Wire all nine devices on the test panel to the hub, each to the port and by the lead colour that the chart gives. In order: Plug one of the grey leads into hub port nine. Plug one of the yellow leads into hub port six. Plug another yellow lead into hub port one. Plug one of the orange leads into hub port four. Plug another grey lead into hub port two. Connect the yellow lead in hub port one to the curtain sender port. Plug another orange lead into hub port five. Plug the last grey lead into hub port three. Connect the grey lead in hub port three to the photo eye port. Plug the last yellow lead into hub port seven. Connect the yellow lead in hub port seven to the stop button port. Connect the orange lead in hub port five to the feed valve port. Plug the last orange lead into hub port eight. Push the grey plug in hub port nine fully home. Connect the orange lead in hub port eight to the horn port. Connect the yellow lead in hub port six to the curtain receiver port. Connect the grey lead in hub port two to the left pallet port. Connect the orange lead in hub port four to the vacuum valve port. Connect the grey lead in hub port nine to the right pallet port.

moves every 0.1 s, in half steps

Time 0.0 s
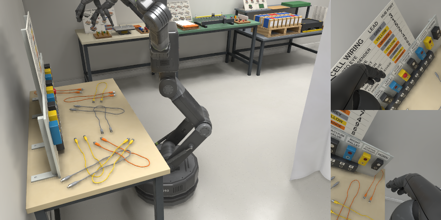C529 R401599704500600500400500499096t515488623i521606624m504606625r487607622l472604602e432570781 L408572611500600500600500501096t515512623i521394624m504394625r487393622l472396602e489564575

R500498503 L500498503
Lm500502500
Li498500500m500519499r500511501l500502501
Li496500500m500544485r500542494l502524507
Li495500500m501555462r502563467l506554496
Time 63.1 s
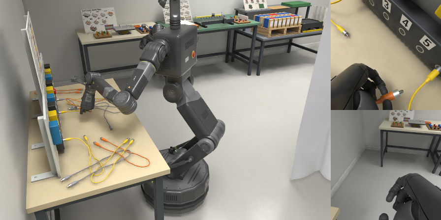C529 R448664789446583487476500597012t517528606i517566608m506544574r490540566l479539560e548654798 L371706624454574549496443582002t518466606i519443608m507455563r490457555l478458550e446666568

L484510427512444499500i501508495e530532508
L476510416512446499500i501509495e532536514
L467514408510456500500t501490495i502510494e527536517
L460516411506470501500t501491496e515520511
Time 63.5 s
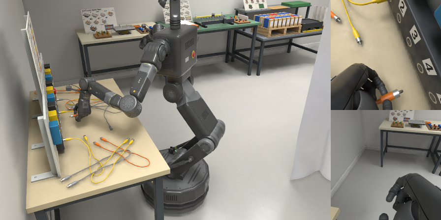C529 R448664789446583487476500597012t517528606i517566608m506544574r490540566l479539560e548654798 L365709606439571536468437571002t518466606i519443608m507455563r490457555l478458550e452673570

L461516432503484500500t501490495
L463508460t501488494i502512493
L477504482t501486493i502514492
Lt501491496i501510494
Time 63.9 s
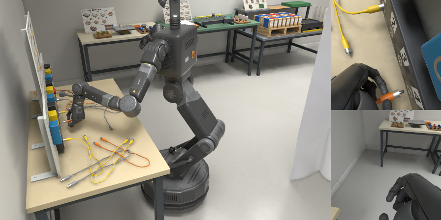C529 R448664789446583487476500597012t517528606i517566608m506544574r490540566l479539560e548654798 L359711598438570534465436569002t518466606i520443608m507455563r490457555l478458550e451673571

Lt501493497i500508495
hold
hold
hold
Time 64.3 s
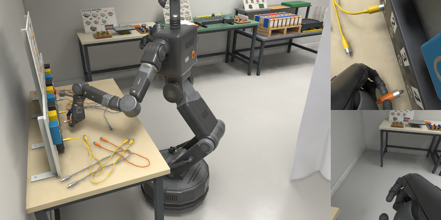C529 R448664789446583487476500597012t517528606i517566608m506544574r490540566l479539560e548654798 L359711598438570534466436569002t518466606i519443608m507455563r490457555l478458550e451673571

L500500503
L501500504
hold
L500498503
hold
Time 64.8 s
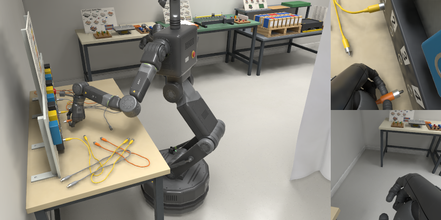C529 R448664789446583487476500597012t517528606i517566608m506544574r490540566l479539560e548654798 L359711598438570534466436569002t518466606i519443608m507455563r490457555l478458550e451673571

hold
L497498500499506498500
L496498498500510497500
L492498496500514497500
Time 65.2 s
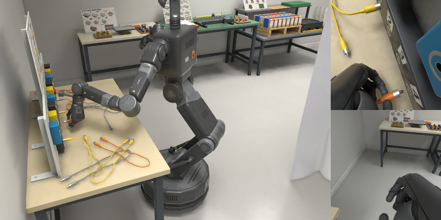C529 R448664789446583487476500597012t517528606i517566608m506544574r490540566l479539560e548654798 L359711598440571537468437570002t518466606i519443608m507455563r490457555l478458550e450673571

L492500496500514497500
L493500498500510497500
L496500498502506499500
L497498500
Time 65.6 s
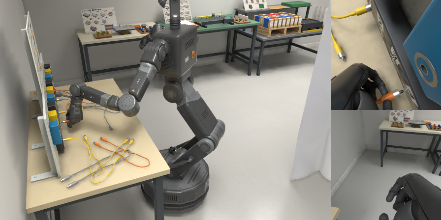C529 R448664789446583487476500597012t517528606i517566608m506544574r490540566l479539560e548654798 L357711598444572542472436572002t518466606i519443608m507455563r490457555l478458550e450672570

hold
hold
L498498501498498501500
L498498501498498504500
L497500500
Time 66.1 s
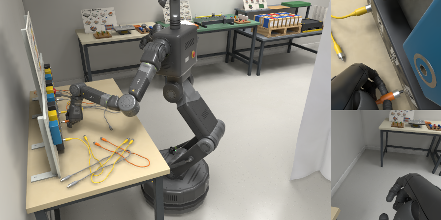C529 R448664789446583487476500597012t517528606i517566608m506544574r490540566l479539560e548654798 L357711597443571541472437572002t518466606i519443608m507455563r490457555l478458550e450672570

L497500500500498503500
L494498499
L494498499
L493498498
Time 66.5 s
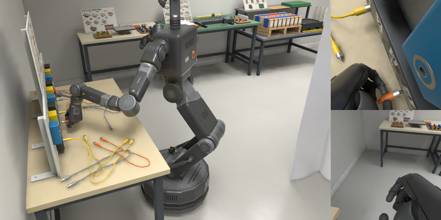C529 R448664789446583487476500597012t517528606i517566608m506544574r490540566l479539560e548654798 L356711597441571540472436572002t518466606i519443608m507455563r490457555l478458550e450672571

L493498498500496500500
L493496498498492501500
L493498498498490501500t501491495i501510494
L490498497498490501500t502489494i502511493
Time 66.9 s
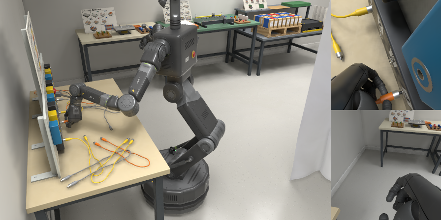C529 R448664789446583487476500597012t517528606i517566608m506544574r490540566l479539560e548654798 L355711597440571537470437571002t518466606i518443608m507455563r490457555l478458550e449672572

L490498497500492500500t502487494i503513492
L490498497500492503500t503486493i503514491
L489498495500490503500t503484492i503516490
L489498495500490503500t504483491i504516489
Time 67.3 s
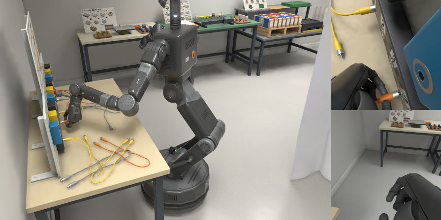C529 R448664789446583487476500597012t517528606i517566608m506544574r490540566l479539560e548654798 L355711597437570534467436570002t517466606i518443608m507455563r490457555l478458550e448673573

L488498494500492500500
L486498495500496500500
L485498493
L485500493
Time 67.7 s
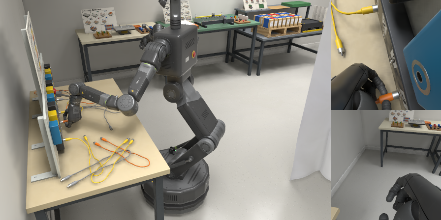C529 R448664789446583487476500597012t517528606i517566608m506544574r490540566l479539560e548654798 L354711596436570531464436568002t517466606i518443608m507455563r490457555l478458550e447674574

L487500492
hold
hold
L495498496
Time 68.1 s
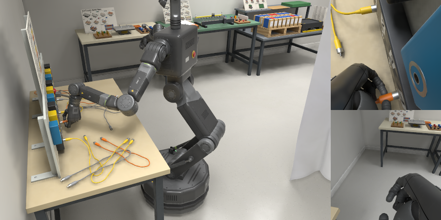C529 R448664789446583487476500597012t517528606i517566608m506544574r490540566l479539560e548654798 L353711596436570531464436568002t517466606i518443608m507455563r490457555l478458550e447674574

L499498498
L503498500
L507498502t503487493i503513492
L504498502t501495498i501505498e501496494
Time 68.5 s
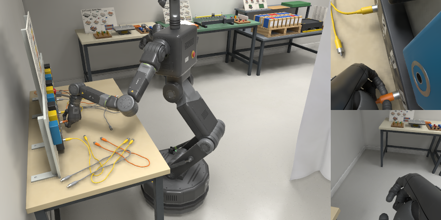C529 R448664789446583487476500597012t517528606i517566608m506544574r490540566l479539560e548654798 L354711596435570531464436568002t518466606i518443608m507455563r490457555l478458550e448674574

Lt499500500i500499500
L500498500t499501500
L501494502t500502499i500498499
L509478506t500503500i500498499
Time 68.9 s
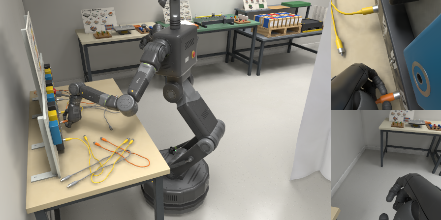C529 R448664789446583487476500597012t517528606i517566608m506544574r490540566l479539560e548654798 L354710596436570531464436568005t517468606i518440608m507455563r490457555l478458550e447673573

L518460514t500506501i499493499m500500502r500501501l500501501
L522450541497500500500t500504501i499493499m500501506r500503503l501503503
L518452569492504499500t500502500m500502507r500501504l500502504
L486474592479508495500i500499500m500501507r500500506l501502506
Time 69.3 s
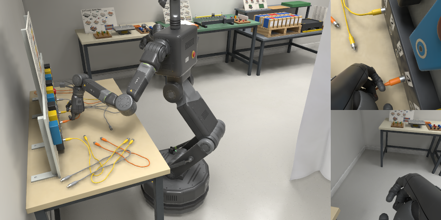C529 R448664789446583487476500597012t517528606i517566608m506544574r490540566l479539560e548654798 L358701606436571529465439571012t517472607i517432608m507457569r490459559l478460554e445673574

L451496603468512494500i500501500m500500505r500501506
L429506606461514494500m500499504r500500504l501500504
L430508608456516495500i500501500r500500502l500500502
L455506615455518496500r500500502l500500502
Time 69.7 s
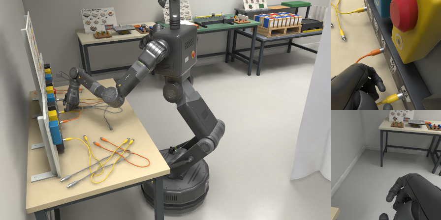C529 R448664789446583487477500597012t517528606i517566608m506544574r490540566l479539560e548654798 L344703627443581513470464589012t517472607i517434608m507456574r490459564l479461558e427672595

L485502615458518496500e450488608
L509500587469512498500e473494574
L517500554480508500500r500501501
L522502536486506501500
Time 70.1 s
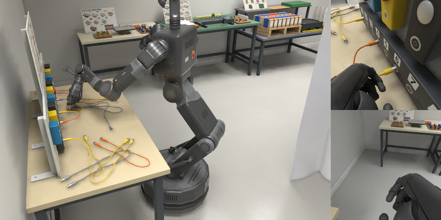C529 R448664789446583487476500597012t517528606i517566608m506544574r490540566l479539560e548654798 L345703642445583502477483596012t517472607i517434608m507456574r490459566l478461559e419671612

L522500536486506501500e493494520
L522502541487506499500e473466507
L523506538487506499500e458442501
L523526542484506499500e475466523
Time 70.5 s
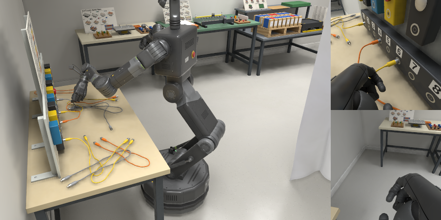C529 R448664789446583487476500597012t517528606i517566608m506544574r490540566l479539560e548654798 L350704651444583495482494598012t517472607i517434608m507456574r490460566l478461559e415665614

L523548548484504499500e498502551
L513554538492504499500
L499542516497502500500
L497524500
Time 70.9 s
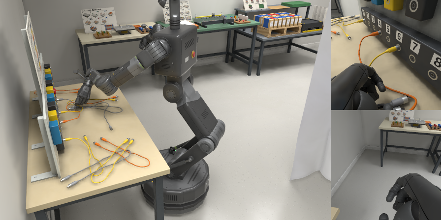C529 R448664789446583487476500597012t517528606i517566608m506544574r490540566l479539560e548654798 L351714658445583491484500599012t517472607i517434608m507456574r490460566l478461559e415666623

hold
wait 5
L500498497
hold
L500498497
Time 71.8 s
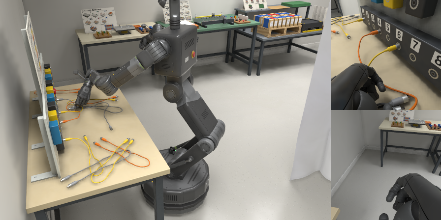C529 R448664789446583487476500597012t517528606i517566608m506544574r490540566l479539560e548654798 L352715657445583491484500599012t517472607i517434608m507456574r490460566l479461559e415666623

hold
hold
L492500496508500501500
L484504492517498503500
L480508490521498505500
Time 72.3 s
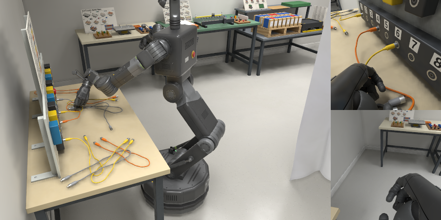C529 R448664789446583487476500597012t517528606i517566608m506544574r490540566l479539560e548654798 L349715657444582497483493598012t517472607i517434608m507456574r490460566l479461559e415667621

L482514493520498503500
L485518493517498503500
L488520494513498501500
L494522495508500501500
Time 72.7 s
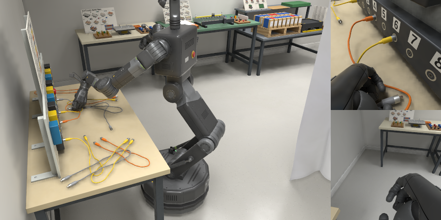C529 R448664789446583487476500597012t517528606i517566608m506544574r490540566l479539560e548654798 L346719656442582505482482597012t517472607i517434608m507456574r490460566l478461559e416668618

L499520498
L500516497e509514506
L500514500e511516509
L500514497e511514509
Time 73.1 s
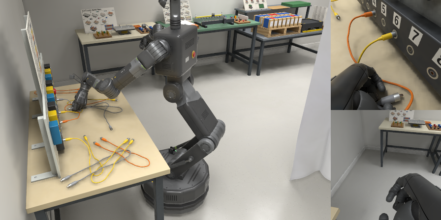C529 R448664789446583487476500597012t517528606i517566608m506544574r490540566l479539560e548654798 L346721656442581506483480596012t519472605i517434608m507456574r490460566l479461559e418670619

L499514496e509512509
L500514490499494498500e509512509
L501514484498490497500l501500500e507512510
L501514482499488496500t497501502e509512509
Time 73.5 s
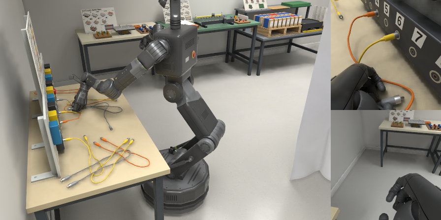C529 R448664789446583487476500597012t517528606i517566608m506544574r490540566l479539560e548654798 L346721655442581505479480596012t519472605i517434608m507456574r490460566l479461559e419672620

L504514478496490495500e509512506
L504514475486490495500e509510519
L504516478476490495500l500500501
L504516485471494494500t496500501
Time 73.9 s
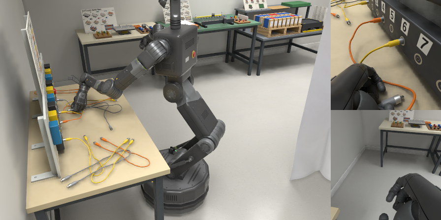C529 R448664789446583487476500597012t517528606i517566608m506544574r490540566l479539560e548654798 L347722650444582493471489595013t520473607i517434608m507456574r490460566l479461560e420673623

L501518492472498493500t496500501i500503500
L501516494481500494500t497499500i501505500
Li501505500
Lt496499500i500505500
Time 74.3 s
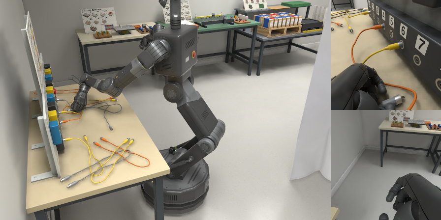C529 R448664789446583487476500597012t517528606i517566608m506544574r490540566l479539560e548654798 L347721650445582486471497596010t522473607i518439608m507456574r490460566l479461560e419672627

Lt496499500i501505500
Li501505500
Li501505500
Li500505500
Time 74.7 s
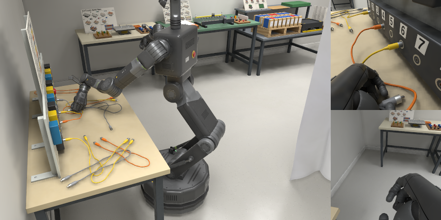C529 R448664789446583487476500597012t517528606i517566608m506544574r490540566l479539560e548654798 L347721650445582486472497596007t522473606i519445608m507456574r490460566l479461560e419672627

Li500505500
Li500505499
Li501505498
Lt496496499i501503498l500500499
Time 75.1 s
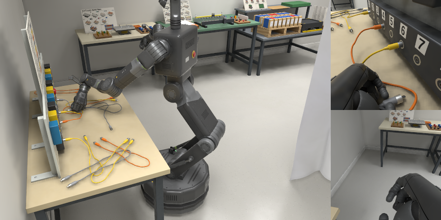C529 R448664789446583487476500597012t517528606i517566608m506544574r490540566l479539560e548654798 L347721650445582486471497596005t522473606i519449608m507456574r490460566l479461560e419672627

Lt496489496i502509494m500500498r500499498l500500498
Lt497483493i503514490m500500497r500500497l500500497
Lt497482492i503517488m500500497r500500497l501500497
Lt497483491m500500497r500500497
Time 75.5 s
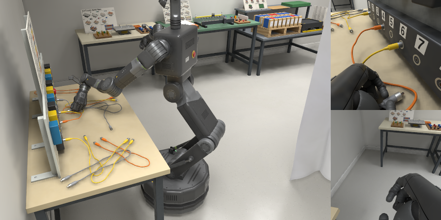C529 R448664789446583487476500597012t517528606i517566608m506544574r490540566l479539560e548654798 L347721650445582485472498596002t524469608i519447609m507456571r490460563l479461557e419672627

Lt496482490i504519487m500500497r500500497l501499497
Lm500500497r500500497
hold
Lt496482489i504519486m500500497r500499497l500500498
L501516494t498483490i504518487r500500498
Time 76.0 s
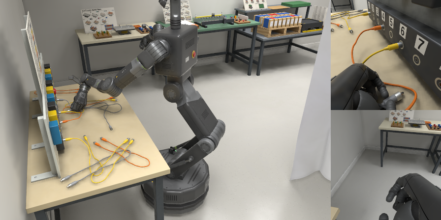C529 R448664789446583487476500597012t517528606i517566608m506544574r490540566l479539560e548654798 L347721650445582485472499596002t524469608i519447609m507456567r490460560l479460554e419672628

L502506496t497489494i502508493m500500501r500500501l500500501
L504494499t495498498i499494498m500502504l501502503
L513478501t495504500i498487499m499501508r500500506l500501505
L523466501t495506501i498485501l500500504
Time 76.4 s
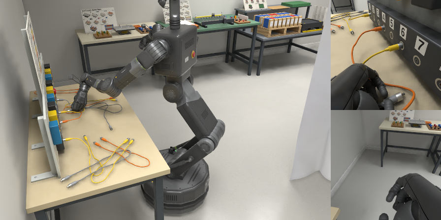C529 R448664789446583487476500597012t517528606i517566608m506544574r490540566l479539560e548654798 L348720650446583484471500596003t520468607i519442607m507457571r490460562l479462556e419672627

L528466504t496506500i499491501m500500502e495492479
L526474506t498501499i500498501m500499501r500500502l500500502e473462473
L516486501e470458475
L506496495l500500501e483476487
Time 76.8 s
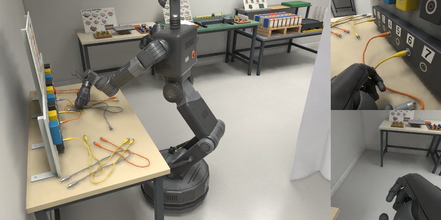C529 R448664789446583487476500597012t517528606i517566608m506544574r490540566l479539560e548654798 L353714651446583484471500596012t517473607i518434608m506457574r490460566l479461559e415667622

hold
hold
L502498499
hold
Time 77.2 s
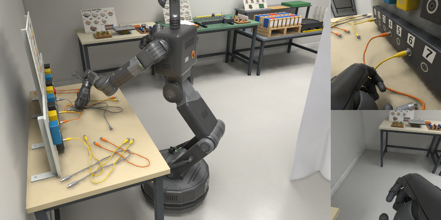C529 R448664789446583487476500597012t517528606i517566608m506544574r490540566l479539560e548654798 L353715651446583484471500596012t517472607i518434608m506456574r490460566l479461560e415666621

hold
hold
L482498506500490500500
L465500510500478500500
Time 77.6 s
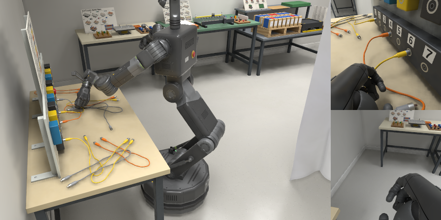C529 R448664789446583487476500597012t517528606i517566608m506544574r490540566l479539560e548654798 L352715651447583483469500595012t517472607i518434608m506456574r490460566l479461560e415666623

L464512512500472500500
L471530508500472500500e507494594
L482538506500476500500e516494597
L494538502500486500500e516496573
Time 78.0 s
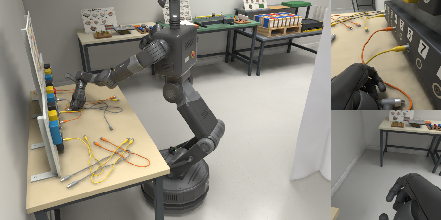C529 R448664789446583487476500597012t517528606i517566608m506544574r490540566l479539560e548654798 L346720653452583473451500587012t517472606i518434608m506456574r490460566l479461560e415663642

L500530497
hold
L504520495t499497500i500505499
Lt498496500
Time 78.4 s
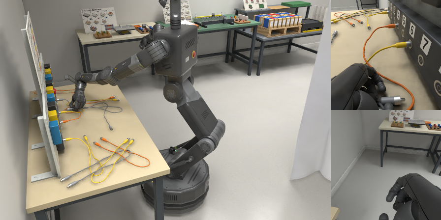C529 R448664789446583487476500597012t517528606i517566608m506544574r490540566l479539560e548654798 L346721653452583472449499586011t519472606i518435608m506456574r491460564l479461559e416662647

L502518496i500505500
Lt498501500i500505500
L502518496t498501500i501505500
Li501505500
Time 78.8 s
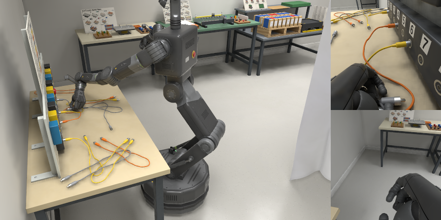C529 R448664789446583487476500597012t517528606i517566608m506544574r490540566l479539560e548654798 L346721653452584473450499586008t519471606i518441608m506456574r491460564l479461559e416662646

Li501505500
Li500505500
Li500505499
Lt498498500i500502499
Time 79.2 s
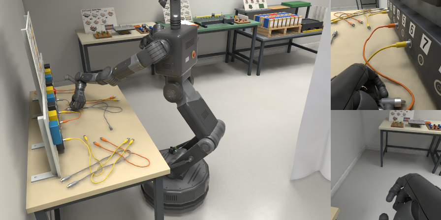C529 R448664789446583487476500597012t517528606i517566608m506544574r490540566l479539560e548654798 L346721653452584473450499586006t519472606i519446609m506456574r491460564l479461559e416662646

Lt499491497i502508495m500500498r499500500l500500499
Lt500484494i503513491m500500497r499499498l500500497
Lt500481491i503517488m500500497r500500497
Li503519487m500500497l501499497
